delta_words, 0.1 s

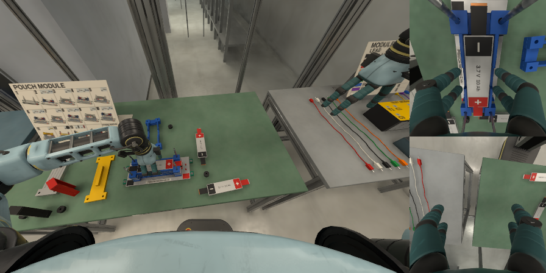R 440 281 323, 0 100 0, -97 0 -25, 112, tips 19 -66 131, 19 66 131, -19 66 131, -19 -66 131. L -212 539 238, 0 100 0, -12 0 99, 57, tips 19 37 131, 19 -37 131, -19 -36 131, -19 36 131. Base. Head 0 54. Camera 621, 0 81 58, 100 0 0

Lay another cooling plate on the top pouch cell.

R right 0t500500500i500500500m500500500r500500500 L left 5 up 22 away 2 ccw 1 open 3t500503500i500497500m500497500r500503500 B500500500
